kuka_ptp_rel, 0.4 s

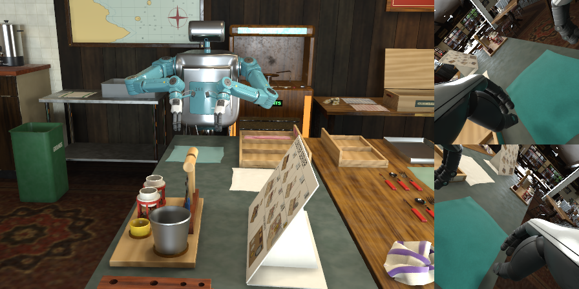R joints 79 31 -77 101 43 -81 66, 559 -105 118, 0 0 -100, 100 5 0, 26, tips 15 26 125, 21 68 125, 4 67 125. L joints 65 24 -58 99 32 -90 54, 561 92 117, 0 0 -100, -100 5 0, 10, tips 15 -34 125, 21 -59 125, 4 -60 125. Torso joints 324. Base. Camera 2466 189 601, -96 -5 -28, -6 100 1

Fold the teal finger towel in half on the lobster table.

R: PTP_REL {A1 -0.03, A2 0.08, A3 0.02, A4 -0.04, A5 0.03, A6 0.11, A7 -0.07}
R: GRIP(25.8)
L: PTP_REL {A1 0.05, A2 -0.12, A3 -0.05, A4 -0.14, A5 -0.03, A6 -0.01, A7 -0.01}
L: GRIP(9.8)
SET_base({forward 10.4, left -19.2, turn_left -0.11})
